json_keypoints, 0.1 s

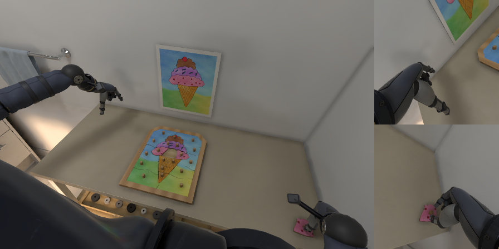R 368 -513 42, 0 -1 -100, 86 -51 1, 11, tips 15 28 125, 15 65 126, 6 43 74, -10 40 66, -21 39 59. L 637 309 131, 0 0 -100, -97 26 0, 72, tips 15 12 123, 15 -106 124, 7 -44 74, -10 -40 66, -21 -39 59. Base. Camera 62 -170 656, 71 16 -68, 25 -97 4
{"right": {"points": [368.2, -511.8, 162.2, 355.0, -505.0, 42.1, 381.9, -520.8, 42.3], "thumb": [15.3, 28.1, 124.7], "index": [15.0, 65.5, 125.8], "middle": [6.3, 43.1, 74.0], "ring": [-10.2, 40.3, 65.7], "little": [-21.3, 39.5, 59.2]}, "left": {"points": [636.3, 309.1, 251.2, 592.3, 321.2, 131.1, 680.9, 297.6, 131.3], "thumb": [14.8, 12.0, 123.1], "index": [14.9, -105.5, 123.7], "middle": [6.5, -43.9, 74.3], "ring": [-9.5, -40.1, 66.0], "little": [-21.0, -39.0, 59.4]}, "base": [0.0, 0.0, 0.000]}

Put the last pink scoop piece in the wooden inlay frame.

{"right": {"points": [368.4, -514.0, 150.3, 355.1, -507.1, 30.2, 382.2, -523.0, 30.4], "thumb": [15.4, 28.0, 124.7], "index": [14.8, 65.2, 125.7], "middle": [6.3, 43.3, 73.8], "ring": [-10.3, 40.3, 65.7], "little": [-21.1, 39.4, 59.2]}, "left": {"points": [636.4, 308.7, 251.3, 592.5, 320.9, 131.2, 681.0, 297.3, 131.4], "thumb": [14.7, 11.8, 122.8], "index": [14.9, -105.7, 124.0], "ring": [-9.5, -40.2, 66.1], "little": [-20.9, -39.0, 59.5]}}
